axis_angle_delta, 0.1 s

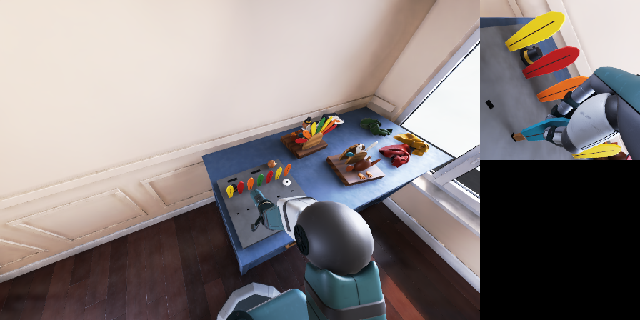R 182 559 100, 32 24 -92, -15 97 20, 2, tips 15 36 124, 22 52 126, 4 54 125. Base. Head 70 50. Camera -34 245 855, 22 60 -77, 94 -34 0

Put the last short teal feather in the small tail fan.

position: -0.8 0.2 2.8; rotation: 0.30 0.86 -0.41 3.0; gripper: 0.0; thumb: 0.1 1.0 -0.3; index: -0.1 -0.8 -0.3; middle: 0.0 -0.2 -0.1
base: 0.0 0.0 0.0
